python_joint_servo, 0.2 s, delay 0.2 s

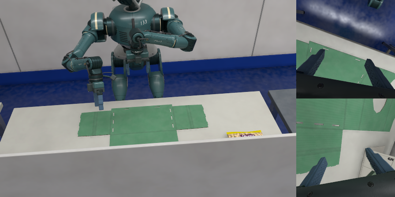R joints 75 28 -51 79 49 -94 107, 645 -198 144, 50 0 -87, 82 33 47, 87. L joints 95 13 -70 88 93 -109 82, 446 5 189, 3 -3 -100, -11 99 -3, 90. Torso joints 280. Base. Camera 1738 3 1123, -75 3 -66, 7 100 -4
right.servo_j([1.302, 0.484, -0.882, 1.377, 0.851, -1.639, 1.859])
right.gripper.move(0.087)
left.servo_j([1.657, 0.220, -1.226, 1.528, 1.617, -1.901, 1.434])
left.gripper.move(0.090)
torso.move(0.280)
base.move(0.000, 0.000, 0.000)

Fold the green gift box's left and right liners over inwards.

right.servo_j([1.319, 0.424, -0.885, 1.223, 0.812, -1.552, 1.865])
right.gripper.move(0.029)
left.servo_j([1.718, 0.391, -1.381, 1.408, 1.582, -1.656, 1.476])
left.gripper.move(0.032)
torso.move(0.281)
